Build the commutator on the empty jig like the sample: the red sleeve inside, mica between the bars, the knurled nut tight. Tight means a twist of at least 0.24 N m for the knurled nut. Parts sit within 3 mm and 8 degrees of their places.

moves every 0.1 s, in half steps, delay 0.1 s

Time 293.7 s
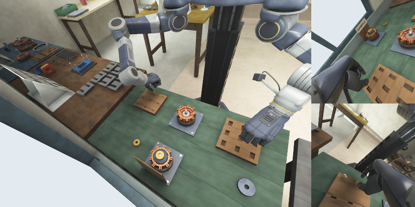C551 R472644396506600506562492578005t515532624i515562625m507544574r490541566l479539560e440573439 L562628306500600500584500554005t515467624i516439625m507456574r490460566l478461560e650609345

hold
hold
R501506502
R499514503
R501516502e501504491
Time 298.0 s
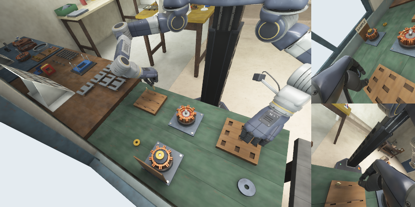C551 R473632394507600504585492553000t515538625i517551625m507544565r490542558l478541553e439582449 L562628306500600500584500554005t515467624i516439625m507456574r490460566l478461560e650609345

R535496474497536499500e501504508
R537498474498538501500
R537496474500538500500t502512496i501495498
R537496474497536499500
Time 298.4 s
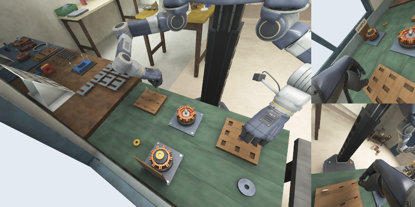C551 R481631388507600502596492527000t515538625i517551625m507544565r490542558l478541553e440582451 L562628306500600500584500554005t515467624i516439625m507456574r490460566l478461560e650609345

R536496472497536499500e501504506
R536498472497536499500
R535498474497536499500
R535496474497536499500e501500506
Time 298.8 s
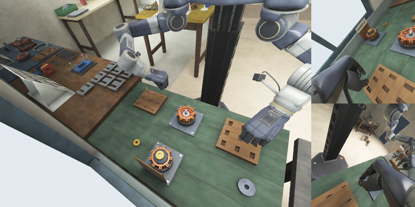C551 R489631381508600499600492499000t515539625i517551625m507544565r490542558l478541553e440584452 L562628306500600500584500554005t515467624i516439625m507456574r490460566l478461560e650609345

R534496472498536501500
R536496472498538501500
R537496474497538499500
R537496474497536499500e498484496
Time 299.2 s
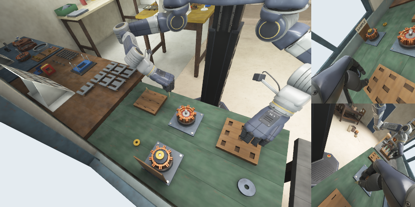C551 R497630375507600496595492471000t515539625i517551625m507544565r490542558l478541553e440583453 L562628306500600500584500554005t515467624i516439625m507456574r490460566l478461560e650609345

R535496474498536501500
R535496474498536501500
R536498472498536501500
R538498471498538501500e497454468
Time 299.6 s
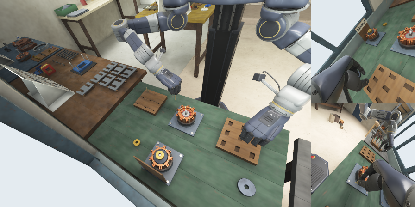C551 R504630368505600493584492446000t515539625i517551625m507544565r490542558l478541553e439579451 L562628306500600500584500554005t515467624i516439625m507456574r490460566l478461560e650609345

R538496473498538501500e503428457
R539496475498536501500
R537496474498536501500e511450445
R533494475497538499500
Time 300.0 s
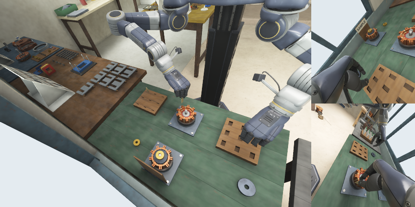C551 R513629362502600492566493425000t515539625i517551625m507544565r490542558l478541553e440565441 L562628306500600500584500554005t515467624i516439625m507456574r490460566l478461560e650609345

R531496476499538498500
R527498476500538500500
R523498477498538501500
R517496478498538501500
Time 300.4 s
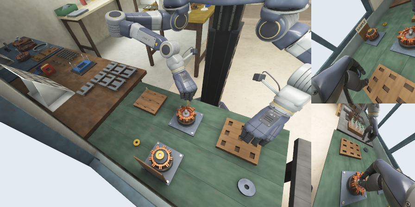C551 R519629356499600491542492410000t515539625i517551625m507544565r490542558l478541553e443562428 L562628306500600500584500554005t515467624i516439625m507456574r490460566l478461560e650609345

R512498477500538500500
R510498478500538500500
R511500480498536501500
R510506487498528501500e522506456
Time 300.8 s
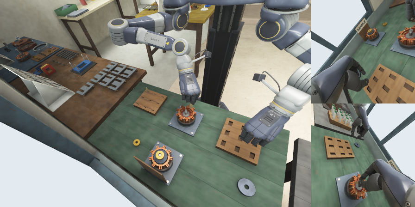C551 R521628350497600492515492401000t515539625i517551625m507544565r490542558l478541553e447566416 L562628306500600500584500554005t515467624i516439625m507456574r490460566l478461560e650609345

R506510493500518500500
hold
hold
R499500503
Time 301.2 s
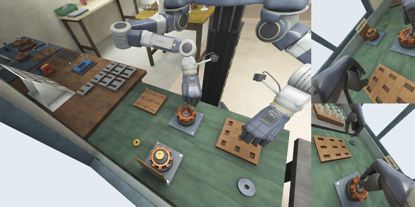C551 R523630348496600492503492400000t515539625i517551625m507544565r490542558l478541553e451567409 L562628306500600500584500554005t515467624i516439625m507456574r490460566l478461560e650609345

hold
hold
R501500502500502500500
R501500502502506499500
R501502502504510500500
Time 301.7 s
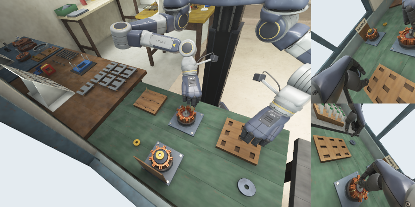C551 R522630348496600492503492400000t515539625i517551625m507544565r490542558l478541553e451568408 L562628306500600500584500554005t515467624i516439625m507456574r490460566l478461560e650609345

R498506501
R498510501
R499512503
R499510503
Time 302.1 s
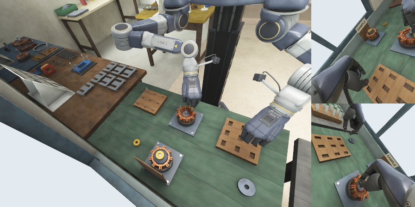C551 R522632348495600494498494400000t515539625i517551625m507544565r490542558l478541553e452568407 L562628306500600500584500554005t515467624i516439625m507456574r490460566l478461560e650609345

R499508503
hold
R502500504
hold
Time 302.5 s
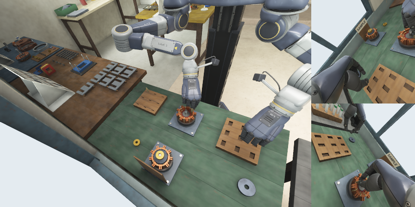C551 R522633348495600494498494400000t515539625i517551625m507544565r490542558l478541553e452570406 L562628306500600500584500554005t515467624i516439625m507456574r490460566l478461560e650609345

hold
hold
R499502503
R499506503
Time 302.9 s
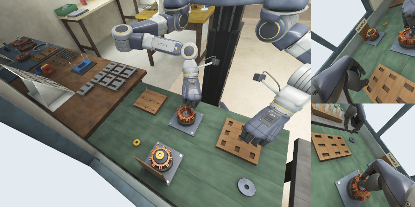C551 R522634348495600494498494400000t515539625i517551625m507544565r490542558l478541553e452570406 L562628306500600500584500554005t515467624i516439625m507456574r490460566l478461560e650609345

R498508501
R498510501502500499500
R499510503
R499510503e502502499
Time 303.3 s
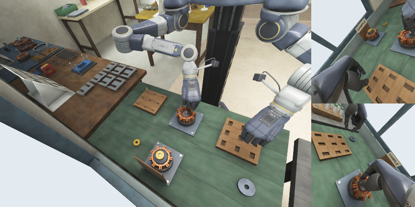C551 R522636348496600495498495400000t515539625i517551625m507544565r490542558l478541553e452571406 L562628306500600500584500554005t515467624i516439625m507456574r490460566l478461560e650609345

R501512502 Le498498501
R501510502502502499500
R498508501
R499508503
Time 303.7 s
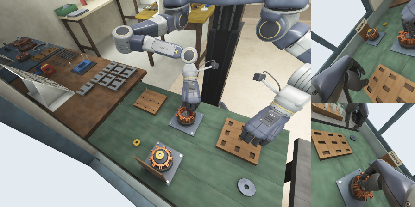C551 R522638348496600496498496400000t515539625i517551625m507544565r490542558l478541553e453571406 L562628306500600500584500554005t515467624i516439625m507456574r490460566l478461560e650609345

hold
hold
R499498503
hold
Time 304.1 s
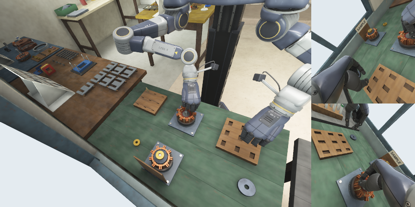C551 R522639348496600496498496400000t515539625i517551625m507544565r490542558l478541553e453572406 L562628306500600500584500554005t515467624i516439625m507456574r490460566l478461560e650609345

hold
Rt502508498i501496499
Rt500503499i500499500
Rt500499500i500501500
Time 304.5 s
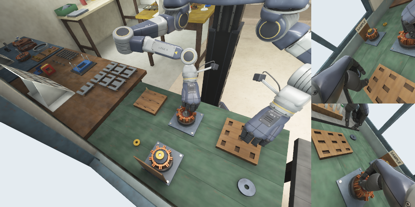C551 R522639348496600496498496400000t515539625i517552626m507544565r490542558l478541553e452572406 L562628306500600500584500554005t515467624i516439625m507456574r490460566l478461560e650609345

Rt500498500i500501500
Rt500497500i499503501
Rt500497499i499506501
Rt500491499i497517501m500499504r500500502l500500502
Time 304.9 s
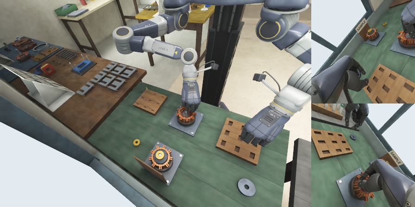C551 R522639348496600496498496400000t515536625i517552626m507544565r490542558l478541553e452572406 L562628306500600500584500554005t515467624i516439625m507456574r490460566l478461560e650609345

Rt500494500i498514501m500500506
Rt500499500i499505499m500500506r500499506l500499505
Rm500500505
Rr500499505l501499504
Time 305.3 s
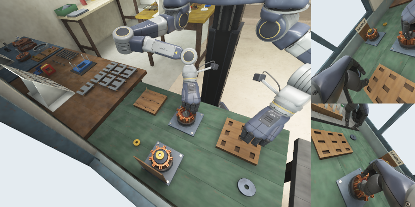C551 R522639348496600496498496400008t515531625i515564626m507544571r490541562l478540556e452572406 L562628306500600500584500554005t515467624i516439625m507456574r490460566l478461560e650609345

Rr500500502
Ri500499499m499500501r500500502
hold
Rm500500501
R501496502
R499480503
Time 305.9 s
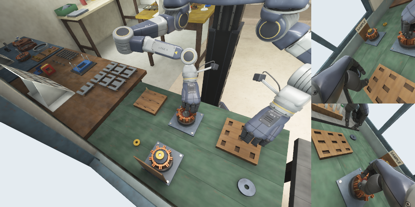C551 R522639348496600496498496400005t515532625i515561625m506543574r490541566l479539559e452572406 L562628306500600500584500554005t515467624i516439625m507456574r490460566l478461560e650609345

R494466507499500498500
R472470525497506497500
R447480544494514496500e465490565
R437490551494516496500
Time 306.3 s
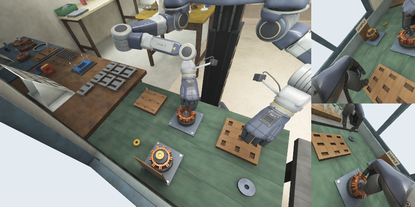C551 R519634350497600495496495400005t515532625i515561625m506543574r490541566l479539559e450570410 L562628305500600500584500554005t515467624i516439625m507456574r490460566l478461560e650609345

R436500553497516497500
R437506555499518498500e471502586
R439506556500520500500
R438504559500520500500e485494591
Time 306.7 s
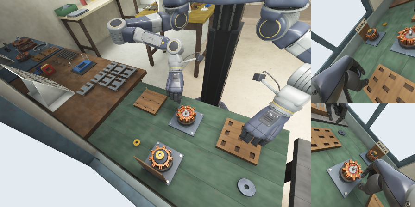C551 R505633361499600492482492402005t515532625i515561625m506543574r490541566l479539559e442569429 L562628306500600500584500554005t515467624i516439625m507456574r490460566l478461560e650609345

R437504562500520500500
R439504561500518500500e497490601
R442504557500518500500
R442506557501518502500
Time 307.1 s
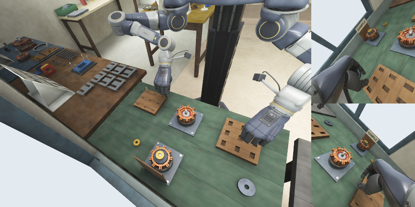C551 R491634374498600492468492406005t515532625i515561625m506543574r490541566l479539559e440568451 L562628306500600500584500554005t515467624i516439625m507456574r490460566l478461560e650609345

R442508557501518502500e524486603
R442508557500520500500
R443506559500520500500
R443504559500518500500e550476596
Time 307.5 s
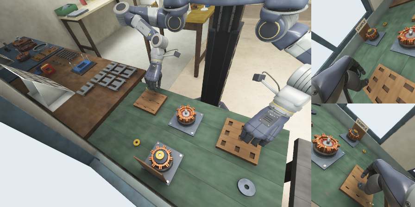C551 R478636387496600493454492411005t515532625i515561625m506543574r490541566l479539559e445566475 L562628306500600500584500554005t515467624i516439625m507456574r490460566l478461560e650609345

R443508559500518500500
R442512557501518502500e556480574
R446518551501518502500
R465528530500512500500
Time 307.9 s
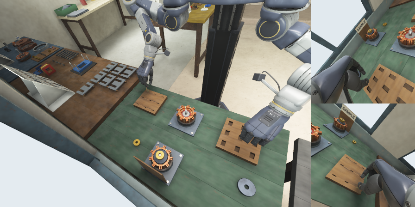C551 R465638400495600493442492419005t515532625i515561625m506543574r490541566l479539559e457561495 L562628306500600500584500554005t515467624i516439625m507456574r490460566l478461560e650609345

R488536512
R499524503
hold
hold
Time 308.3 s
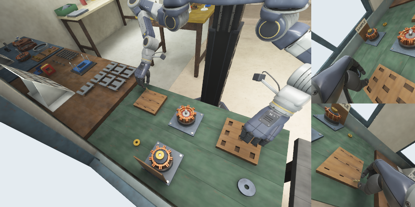C551 R460644404495600493438492422005t515532625i515561625m506543574r490541566l479539559e460567500 L562628306500600500584500554005t515467624i516439625m507456574r490460566l478461560e650609345

hold
hold
R502508499
R501516497
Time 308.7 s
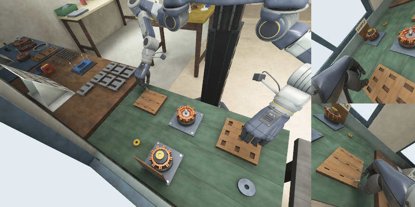C551 R460644404495600493438492422005t515532625i515561625m506543574r490541566l479539559e460567500 L562628306500600500584500554005t515467624i516439625m507456574r490460566l478461560e650609345

R501518497
R502514499
R503508501
hold
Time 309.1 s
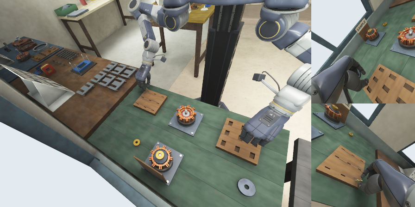C551 R460647403495600493438492422005t515532625i515561625m506543574r490541566l479539559e459572499 L562628306500600500584500554005t515467624i516439625m507456574r490460566l478461560e650609345

hold
hold
Rt500506500i500496501
hold
Rt501506500i501494500
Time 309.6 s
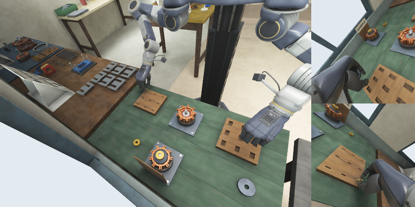C551 R461648403495600494438492422002t515535625i515560626m506543574r490541566l479539559e459572499 L562628306500600500584500554005t515467624i516439625m507456574r490460566l478461560e650609345

Rt500505500i501492499
Rt500505500
Rt500502499i500497499
Rt501506498i501494498m500500498r500500498l500500499
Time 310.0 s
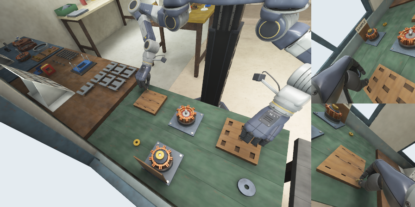C551 R461648403495600494438492422000t515539625i516554626m506543574r490541566l479539559e459572499 L562628306500600500584500554005t515467624i516439625m507456574r490460566l478461560e650609345

Rt501507497i501493497m500500497r500500497l500500497
Rt501508497i501492497m500500497
Rm500500497r500500497l501500497
Ri501493498m500500497r500500497
Rm500500497l500501498
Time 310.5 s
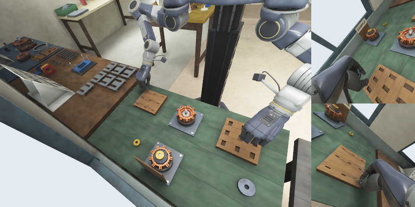C551 R461648403495600494438492422000t515540624i516553625m507543570r490541562l479539556e459572499 L562628306500600500584500554005t515467624i516439625m507456574r490460566l478461560e650609345

Rm500500497r500500497l500500498
Re502508506
Rt501507498m500500497r500501498l500501498e513532516
R499500503e525554524
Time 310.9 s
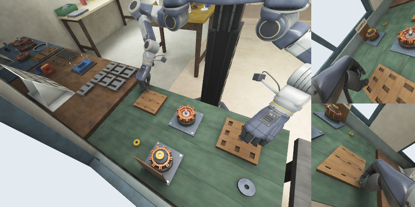C551 R461648403495600494438492422000t515540624i516553626m507543567r490540559l479540553e460573500 L562628306500600500584500554005t515467624i516439625m507456574r490460566l478461560e650609345

Re530562524
Rm500501499r499501499e532564519
Re535566516
R503496501e524544509
